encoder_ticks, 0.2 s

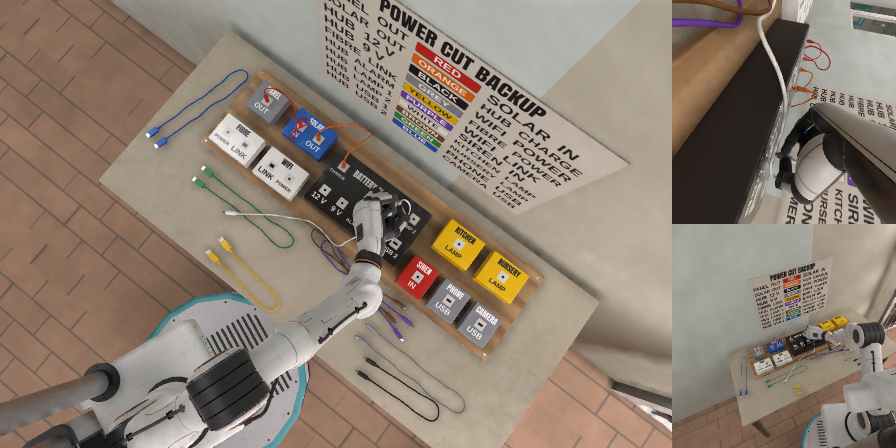R joints -2 40 107 -39 -57 -29, 789 166 93, 90 4 -43, -3 100 4, 0, tips 20 54 153, 26 79 156, 9 64 89, -15 60 80, -31 59 73. Torso joints 487. Base. Camera 529 49 1277, 7 13 -99, 86 -51 0
2022,2501,3270,1603,1404,1714,0,20,54,153,26,79,156,9,64,89,-15,60,80,-31,59,73,487,0,0,2048

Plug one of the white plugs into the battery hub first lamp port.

2022,2507,3270,1607,1402,1710,0,26,68,146,29,63,148,9,64,89,-15,61,80,-30,59,73,487,0,0,2048
